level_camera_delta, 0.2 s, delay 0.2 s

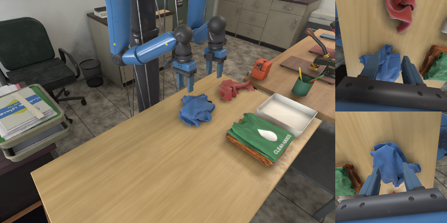R 82 488 713, 10 99 -11, -65 14 74, 50. L 231 487 831, 9 99 -10, 66 -14 -74, 50. Base. Camera 650, 0 66 75, 100 0 0

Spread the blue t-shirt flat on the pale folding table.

R503509490503524500496 L500510495502500502496 B500500500
